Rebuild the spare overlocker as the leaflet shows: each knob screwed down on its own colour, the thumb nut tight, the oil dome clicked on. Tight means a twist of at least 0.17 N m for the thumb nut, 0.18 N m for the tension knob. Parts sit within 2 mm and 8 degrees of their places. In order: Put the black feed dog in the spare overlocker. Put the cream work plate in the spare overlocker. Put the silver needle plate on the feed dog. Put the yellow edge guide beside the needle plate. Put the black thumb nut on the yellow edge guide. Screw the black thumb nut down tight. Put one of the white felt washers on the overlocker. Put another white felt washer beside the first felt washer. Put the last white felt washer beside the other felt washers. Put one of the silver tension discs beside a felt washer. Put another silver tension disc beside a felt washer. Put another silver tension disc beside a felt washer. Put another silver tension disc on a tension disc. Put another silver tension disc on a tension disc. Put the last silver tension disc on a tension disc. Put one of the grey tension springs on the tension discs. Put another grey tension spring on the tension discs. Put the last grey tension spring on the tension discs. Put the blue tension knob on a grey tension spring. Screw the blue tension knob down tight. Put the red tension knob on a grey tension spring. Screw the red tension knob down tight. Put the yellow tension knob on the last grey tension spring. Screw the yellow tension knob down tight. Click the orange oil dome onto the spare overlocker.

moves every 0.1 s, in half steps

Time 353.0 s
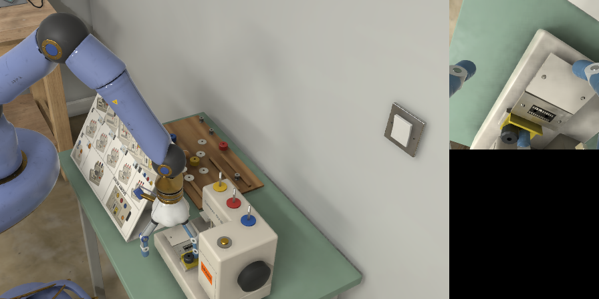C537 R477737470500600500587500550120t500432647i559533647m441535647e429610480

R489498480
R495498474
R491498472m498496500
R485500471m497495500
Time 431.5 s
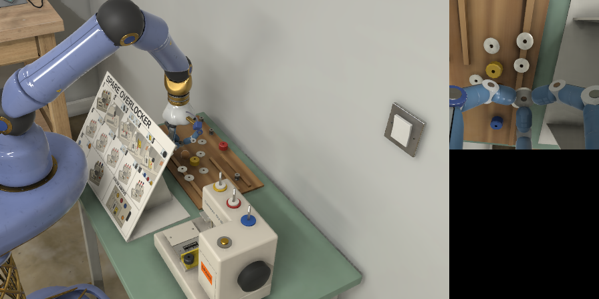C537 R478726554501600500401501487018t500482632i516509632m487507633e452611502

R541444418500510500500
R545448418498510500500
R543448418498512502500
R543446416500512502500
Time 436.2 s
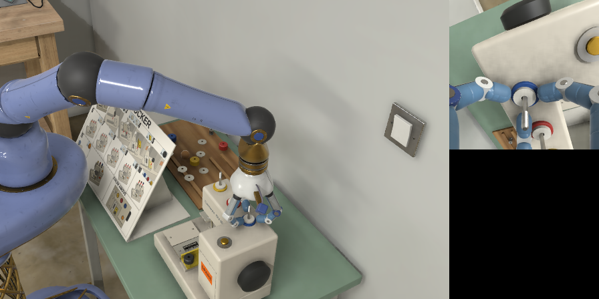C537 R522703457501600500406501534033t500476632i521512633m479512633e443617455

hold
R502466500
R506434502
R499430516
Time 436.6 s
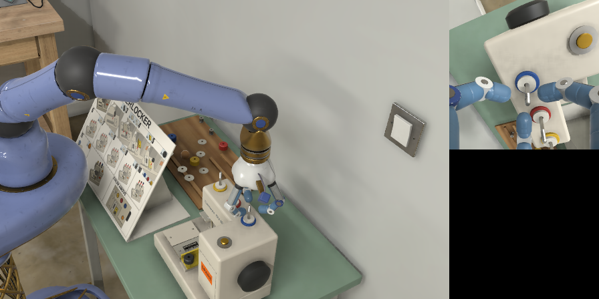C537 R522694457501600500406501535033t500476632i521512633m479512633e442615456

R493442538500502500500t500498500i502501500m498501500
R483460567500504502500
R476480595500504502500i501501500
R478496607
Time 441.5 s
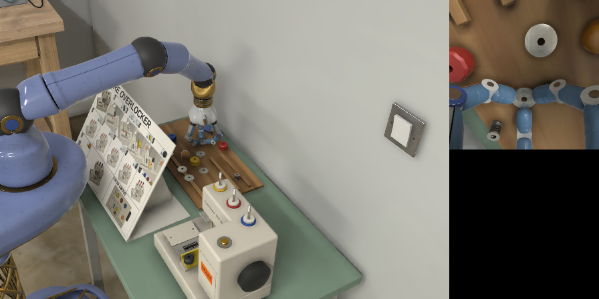C537 R492754595500600499406500534021t500481633i516509634m485509634e459648535

Rt500502498i494497496m505497496
Rt500504496i492496493m507495493
Rm508496495
Ri492496495
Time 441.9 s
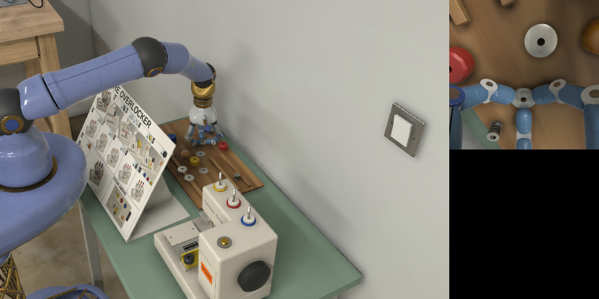C537 R492754595500600499406500534021t500480632i516509633m484509633e459648535

hold
Rm507496495
hold
hold
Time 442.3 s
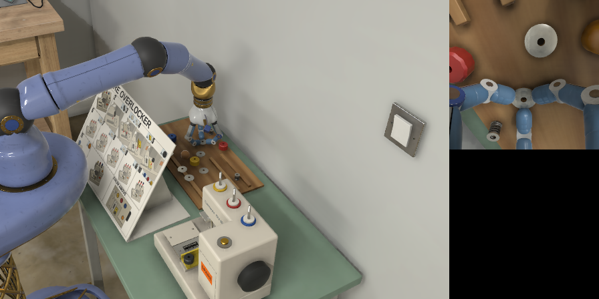C537 R492754595500600499406500534021t500480632i516509633m485509633e459648535

R498492500
R498486500
R498480500
R498476502
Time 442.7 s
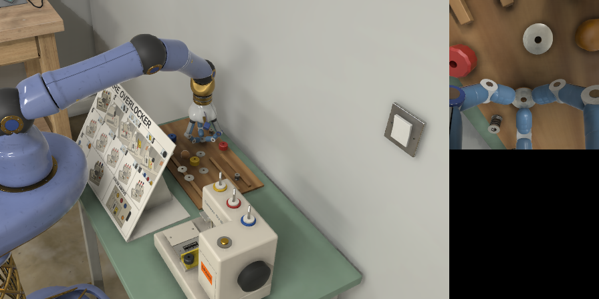C537 R492751595500600499406500534021t500480632i516509633m485509633e459646535

R500474502
R500478500
R500488498
hold
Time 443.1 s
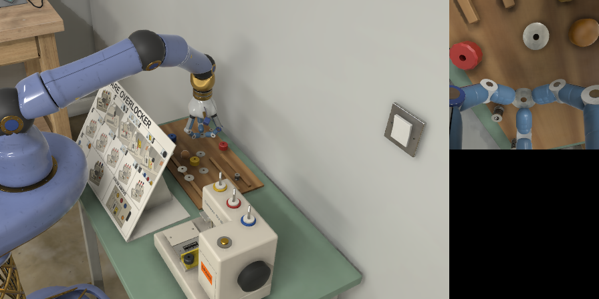C537 R492747595500600499406500534021t500480632i516509633m485509633e459643534

hold
R505482470
R510464438
R513450418
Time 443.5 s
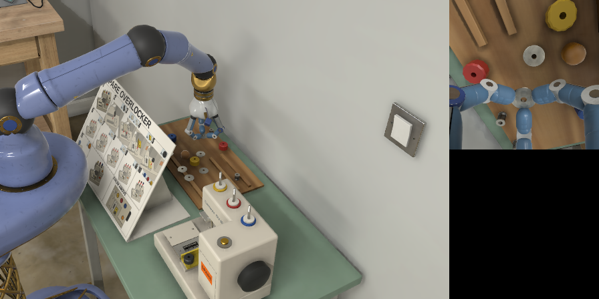C537 R493742586500600500406501534021t500480632i516509633m485509633e459637529

R515446413
R514444408
R512444404e493442422
R510442406e489448422
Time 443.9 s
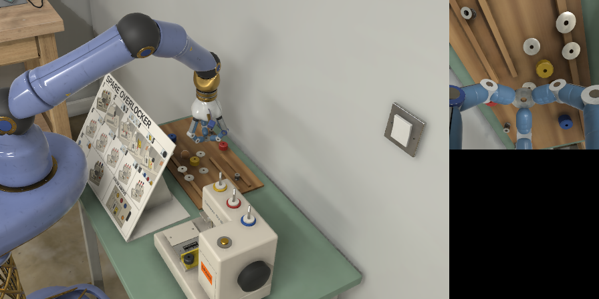C537 R496730566501600500406501534021t500480632i516509633m485509633e458623512

R512444408
R516444409
R519446411
R517446411
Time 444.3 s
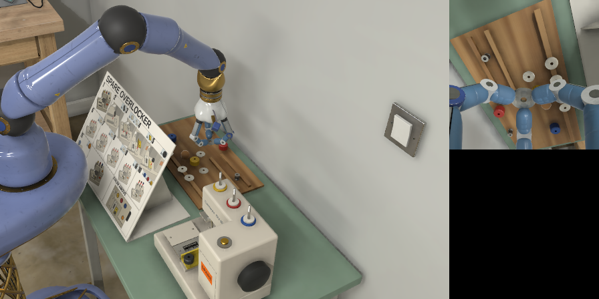C537 R499718546501600500406501534021t500480632i516509633m485509633e454613497

R511446412
R507442410
R506442408t500505498i491497495m506495496
R508446406
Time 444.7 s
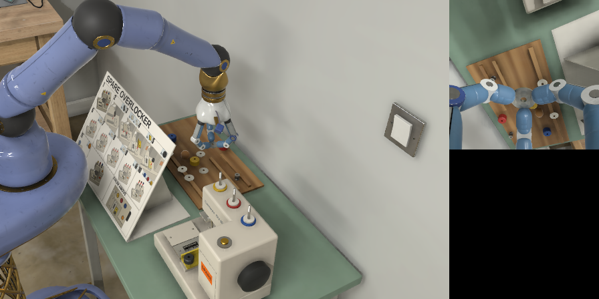C537 R501705526501600500406501534021t500480632i516509633m484509633e445604485

R510448408
R512448408
R514446406
R514448408
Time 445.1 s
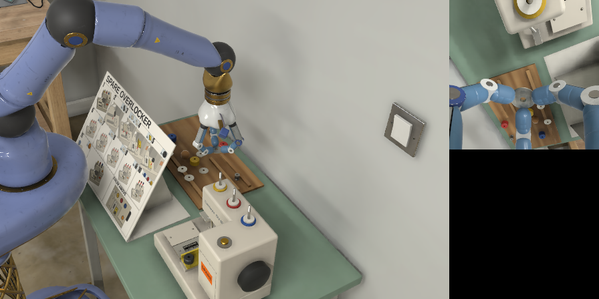C537 R503694505500600500406500534021t500480633i515509633m484508633e436599475

R513454410
R513466410
R513480414e489506466
R510506440
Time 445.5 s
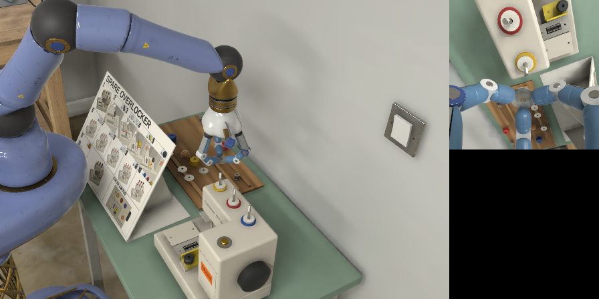C537 R506688486500600500406500534021t500480633i515509633m484508633e431598468

R505524466t500505496i493496495m508495494
R503522486
hold
hold
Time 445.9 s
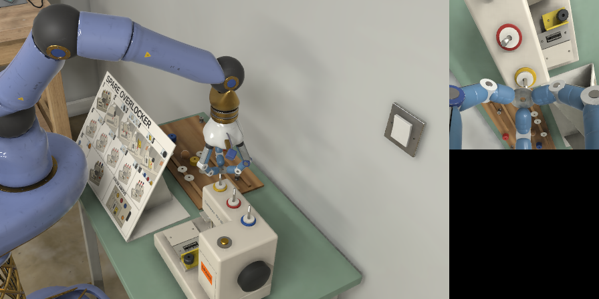C537 R506691483500600500406500534021t500480632i515509633m484508633e432600466

hold
R498502500
R496504500
hold
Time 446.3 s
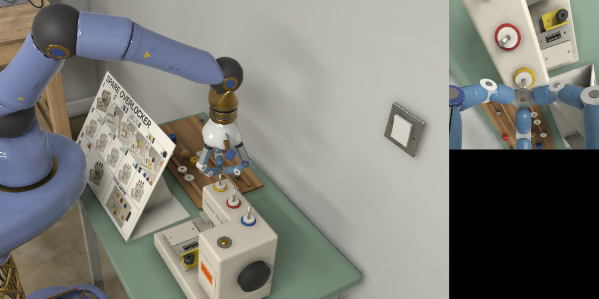C537 R506692483500600499406500534021t500480632i515509633m484508633e432600466

R498500500
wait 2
R500500500
R500502500
R500508500
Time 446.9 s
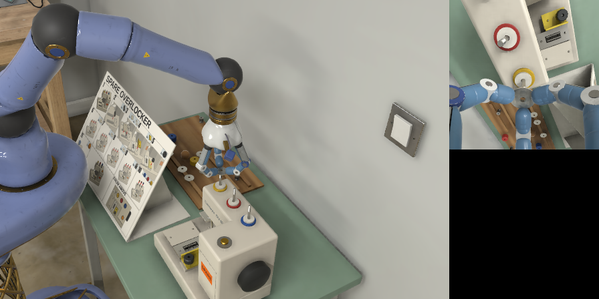C537 R505692483500600499406500534021t500480632i515509633m484508633e432600466

R498512500i493495496m507496496
R498520500
R498528500
R500532500
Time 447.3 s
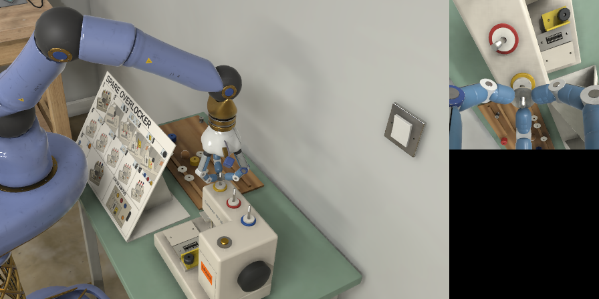C537 R505697483500600499406500534021t500480632i516508633m485508633e433601465

R500532500t500505497i494496495m505496496
R500524500t500504498i495497496m504497497
R500512500t500503499i496498498m503497498
R500504500t500501499i499499499m501499499
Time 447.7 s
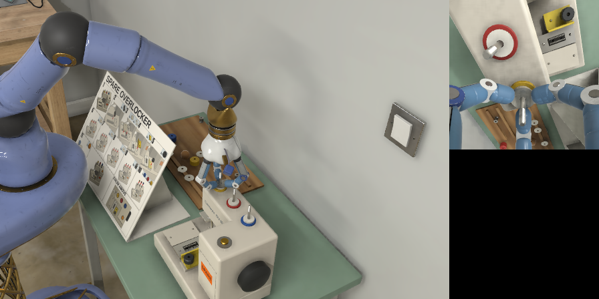C537 R505702483500600499406500534021t500480633i516508633m485508633e435603464

Rt500499500i501500500m500501500
Ri501501500m499501500
Rt500498500i502501500m498501500
Rt500494500i506504500m493504500
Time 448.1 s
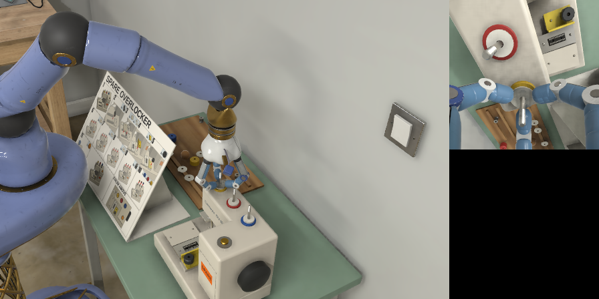C537 R505702483500600499406500534024t500478633i517509633m483509633e435603464

Rt500495500i506504500
Rt500497500
Rm498502500
hold
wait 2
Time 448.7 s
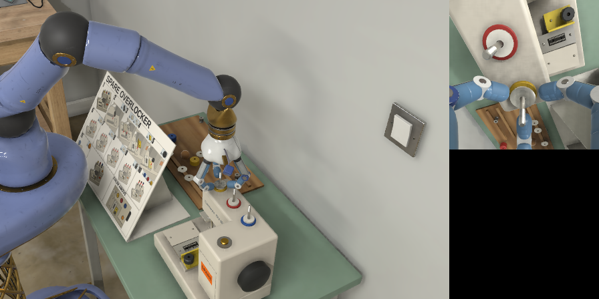C537 R505702483500600499406500534036t500474633i523513633m478513633e435603464

R500466500
R500436500
R496440512500492500500
R491462528500482500500m499500500
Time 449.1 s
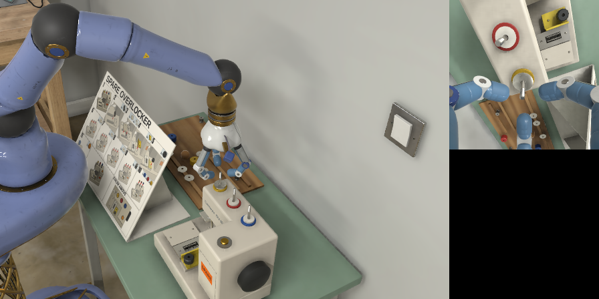C537 R505692484500600499405501532036t500474633i523513633m478513633e432600466

R486490555500474500500
R479516579500470502500
R474534591500468502500
R470546593500470500500
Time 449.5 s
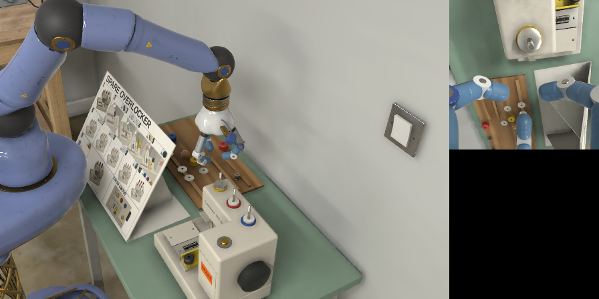C537 R501694500500600499401500511037t500474633i523513633m477513633e433599471

R468548591500472500500e525510521
R467548589500474500500e529514521
R463548587502476500500
R459548588502478500500
